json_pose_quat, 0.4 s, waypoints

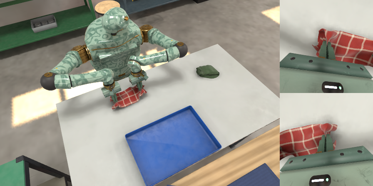R 446 -143 57, 25 2 -97, 8 -100 0, 2. L 431 46 56, 26 2 -97, 7 -100 0, 3. Base. Camera 1066 -213 992, -53 21 -82, 42 91 -4
{"right": {"position": [0.446, -0.143, 0.057], "rotation": [0.004, -0.991, -0.041, -0.127], "gripper": 0.002}, "left": {"position": [0.431, 0.046, 0.056], "rotation": [0.006, -0.991, -0.037, -0.132], "gripper": 0.003}, "base": [0.000, 0.000, 0.000]}

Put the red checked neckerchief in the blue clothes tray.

{"right": {"position": [0.448, -0.143, 0.062], "rotation": [0.003, -0.991, -0.040, -0.126], "gripper": 0.000}, "left": {"position": [0.432, 0.047, 0.061], "gripper": 0.000}}
